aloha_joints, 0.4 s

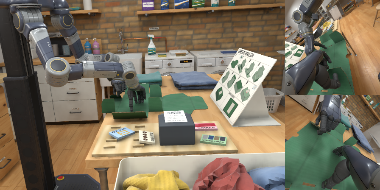R joints 39 47 -79 65 82 -61 -67, 510 -104 874, 2 3 -100, 18 98 3, 96, tips 16 -14 122, 21 105 124, 4 107 125, -12 107 122, -28 104 102. L joints 54 27 -91 94 52 -56 -37, 404 1 891, 4 -11 -99, -35 93 -12, 25, tips 20 -19 106, 16 -75 108, 7 -43 74, -10 -40 66, -21 -39 59. Torso joints 694. Base. Camera 627 -1327 1283, -6 96 -28, 100 5 -5
[0.937, 0.478, -1.595, 1.645, 0.909, -0.976, -0.640, 0.26, 0.020, -0.019, 0.106, 0.016, -0.075, 0.108, 0.007, -0.043, 0.074, -0.010, -0.040, 0.066, -0.021, -0.039, 0.059, 0.686, 0.828, -1.373, 1.142, 1.434, -1.067, -1.163, 1.00, 0.016, -0.014, 0.122, 0.021, 0.105, 0.124, 0.004, 0.107, 0.125, -0.012, 0.107, 0.122, -0.028, 0.104, 0.102, 0.694, 0.000, 0.000, 0.000]

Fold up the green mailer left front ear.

[1.047, 0.480, -1.640, 1.674, 1.004, -0.948, -0.729, 0.26, 0.017, -0.019, 0.106, 0.016, -0.074, 0.108, 0.007, -0.043, 0.074, -0.010, -0.040, 0.066, -0.021, -0.039, 0.059, 0.673, 0.814, -1.374, 1.104, 1.436, -1.054, -1.184, 0.93, 0.018, -0.007, 0.123, 0.021, 0.106, 0.125, 0.003, 0.105, 0.127, -0.012, 0.107, 0.122, -0.028, 0.105, 0.102, 0.693, 0.000, 0.000, 0.000]
